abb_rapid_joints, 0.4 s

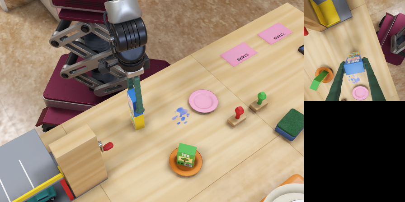R joints 66 46 5 98 -5 35 -93, 287 -487 122, 1 -1 -100, -55 83 -1, 53. Torso joints 130. Camera 457 -1088 925, -12 60 -79, 99 17 -2
MoveAbsJ [66.4,46.0,5.0,98.3,-4.5,34.9,-92.7], vmax, fine, tool0;
g_MoveTo 53.1;
Set_torso [130.0];

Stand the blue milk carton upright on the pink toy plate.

MoveAbsJ [64.4,43.6,5.0,98.6,-4.2,37.0,-91.0], vmax, fine, tool0;
g_MoveTo 50.9;
